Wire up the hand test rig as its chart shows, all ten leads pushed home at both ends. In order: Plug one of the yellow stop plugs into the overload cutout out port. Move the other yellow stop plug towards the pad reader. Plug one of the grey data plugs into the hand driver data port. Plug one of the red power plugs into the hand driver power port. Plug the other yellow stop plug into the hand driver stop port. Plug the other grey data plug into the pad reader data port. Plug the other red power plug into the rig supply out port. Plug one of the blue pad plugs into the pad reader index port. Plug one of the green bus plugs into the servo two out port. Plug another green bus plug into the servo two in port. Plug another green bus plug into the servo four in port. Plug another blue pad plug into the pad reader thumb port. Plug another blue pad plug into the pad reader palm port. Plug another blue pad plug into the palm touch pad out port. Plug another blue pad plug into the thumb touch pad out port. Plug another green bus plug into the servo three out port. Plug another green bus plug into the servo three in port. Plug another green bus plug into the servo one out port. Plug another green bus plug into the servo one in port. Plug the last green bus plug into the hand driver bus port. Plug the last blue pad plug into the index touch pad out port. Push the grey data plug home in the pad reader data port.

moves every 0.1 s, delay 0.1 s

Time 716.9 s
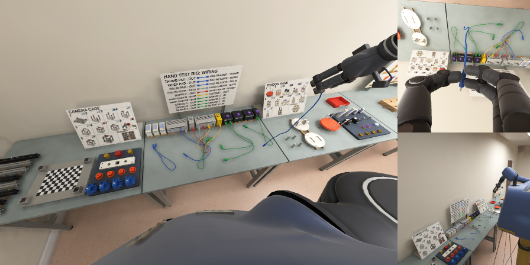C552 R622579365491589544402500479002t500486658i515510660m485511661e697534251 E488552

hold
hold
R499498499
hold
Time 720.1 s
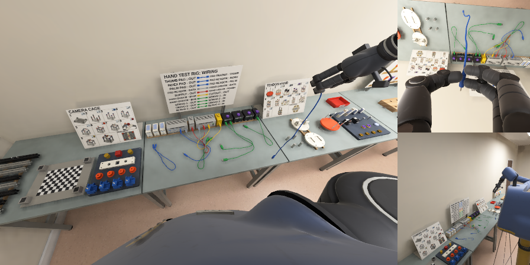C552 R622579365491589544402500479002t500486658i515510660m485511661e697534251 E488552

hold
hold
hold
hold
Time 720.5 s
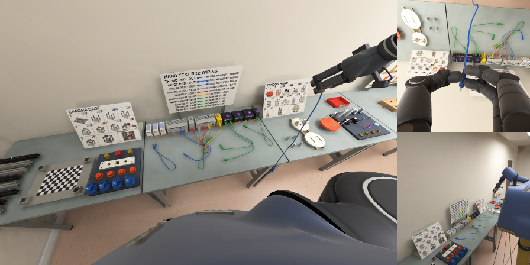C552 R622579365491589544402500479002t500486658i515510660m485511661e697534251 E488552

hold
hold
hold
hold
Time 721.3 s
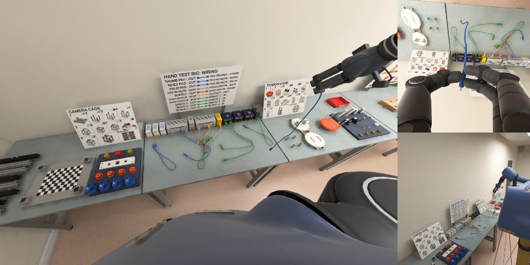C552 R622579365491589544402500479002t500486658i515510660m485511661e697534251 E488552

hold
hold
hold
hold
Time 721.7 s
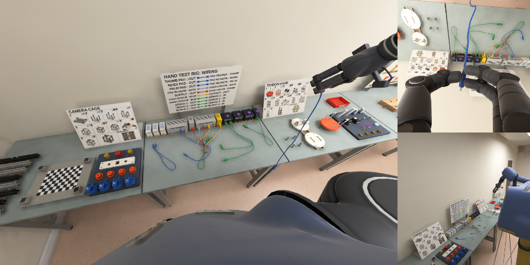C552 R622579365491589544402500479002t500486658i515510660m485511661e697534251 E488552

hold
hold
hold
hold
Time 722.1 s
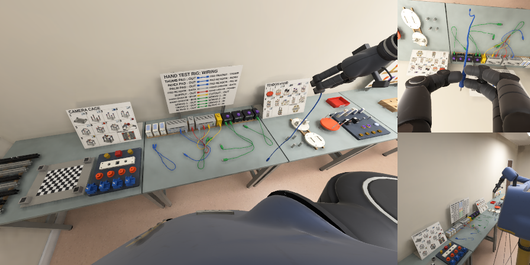C552 R622579365491589544402500479002t500486658i515510660m485511661e697534251 E488552

hold
hold
hold
hold
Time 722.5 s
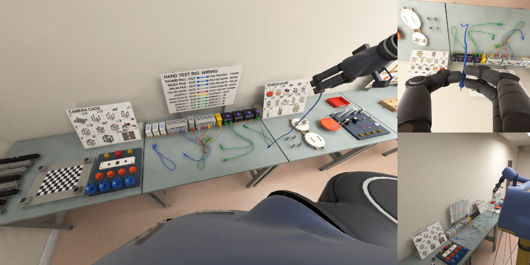C552 R622579365491589544402500479002t500486658i515510660m485511661e697534251 E488552

hold
hold
hold
hold
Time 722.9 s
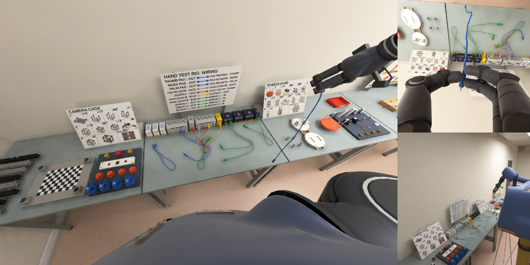C552 R622579365491589544402500479002t500486658i515510660m485511661e697534251 E488552

hold
hold
hold
hold
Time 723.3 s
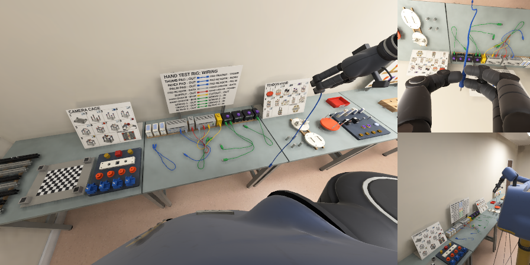C552 R622579365491589544402500479002t500486658i515510660m485511661e697534251 E488552

hold
hold
hold
hold
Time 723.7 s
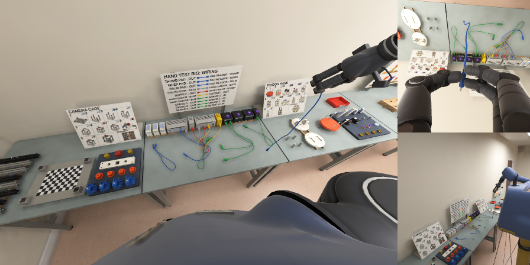C552 R622579365491589544402500479002t500486658i515510660m485511661e697534251 E488552

hold
hold
hold
hold
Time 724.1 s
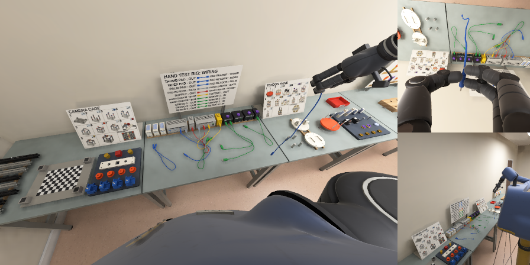C552 R622579365491589544402500479002t500486658i515510660m485511661e697534251 E488552

hold
hold
hold
hold
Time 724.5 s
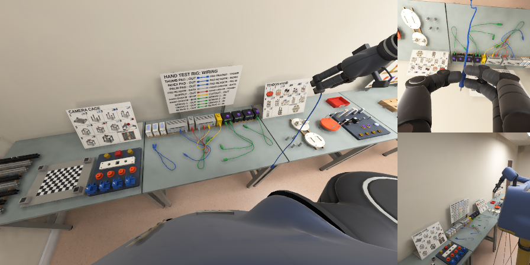C552 R622579365491589544402500479002t500486658i515510660m485511661e697534251 E488552

hold
hold
hold
hold
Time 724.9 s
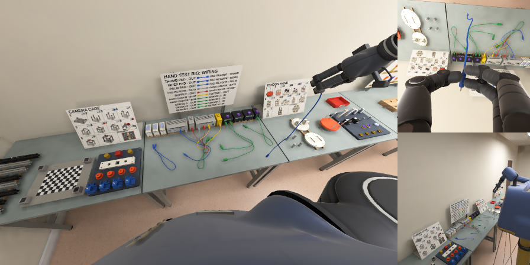C552 R622579365491589544402500479002t500486658i515510660m485511661e697534251 E488552

hold
hold
hold
hold
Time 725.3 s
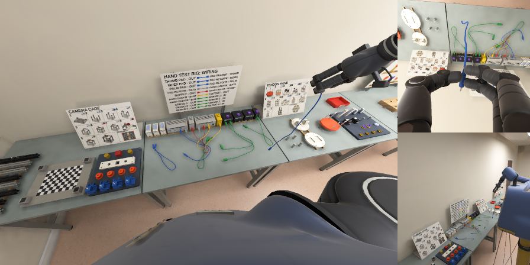C552 R622579365491589544402500479002t500486658i515510660m485511661e697534251 E488552

hold
hold
hold
hold
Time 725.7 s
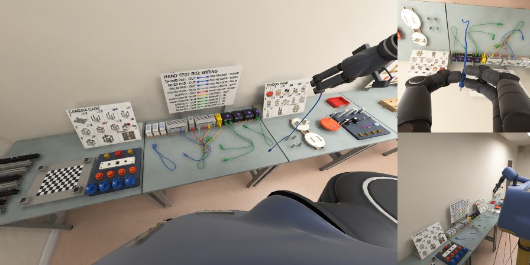C552 R622579365491589544402500479002t500486658i515510660m485511661e697534251 E488552

hold
hold
hold
hold
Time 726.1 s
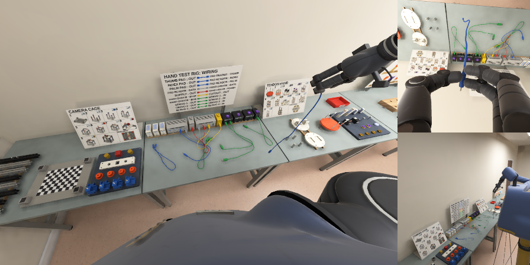C552 R622579365491589544402500479002t500486658i515510660m485511661e697534251 E488552

hold
hold
hold
hold
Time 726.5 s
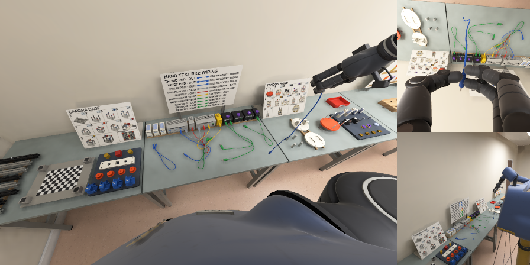C552 R622579365491589544402500479002t500486658i515510660m485511661e697534251 E488552

hold
hold
hold
hold
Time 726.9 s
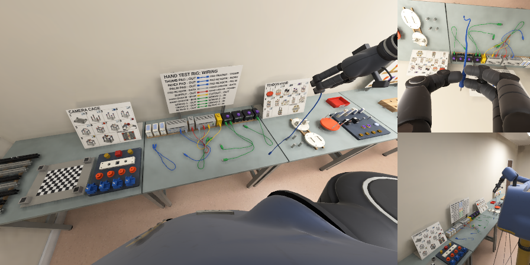C552 R622579365491589544402500479002t500486658i515510660m485511661e697534251 E488552

hold
hold
hold
hold
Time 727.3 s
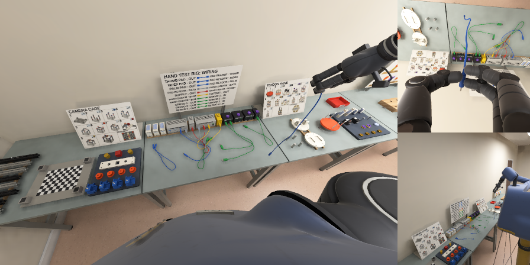C552 R622579365491589544402500479002t500486658i515510660m485511661e697534251 E488552

hold
hold
hold
hold
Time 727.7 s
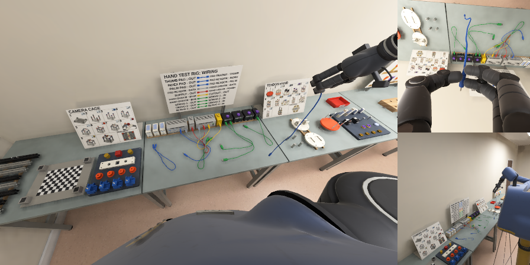C552 R622579365491589544402500479002t500486658i515510660m485511661e697534251 E488552

hold
hold
hold
hold
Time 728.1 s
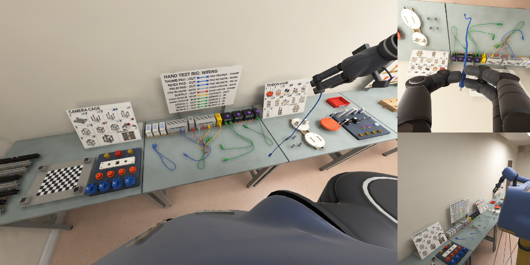C552 R622579365491589544402500479002t500486658i515510660m485511661e697534251 E488552

hold
hold
hold
hold
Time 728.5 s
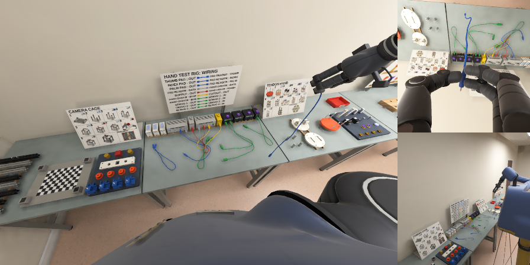C552 R622579365491589544402500479002t500486658i515510660m485511661e697534251 E488552

hold
hold
hold
hold
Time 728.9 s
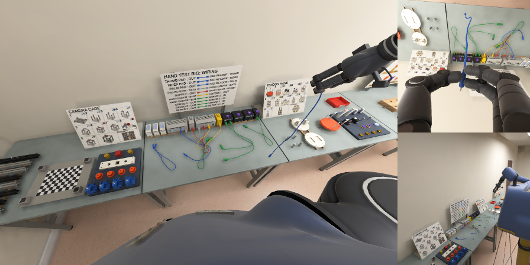C552 R622579365491589544402500479002t500486658i515510660m485511661e697534251 E488552

hold
hold
hold
hold
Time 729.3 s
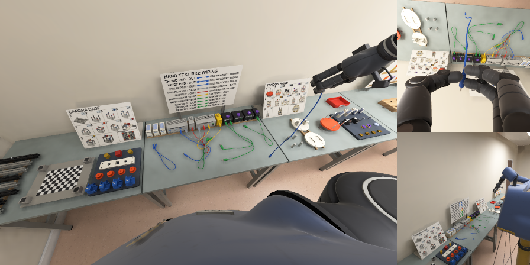C552 R622579365491589544402500479002t500486658i515510660m485511661e697534251 E488552

hold
hold
hold
R497497501501500500500e499493488
R496497504503500501500
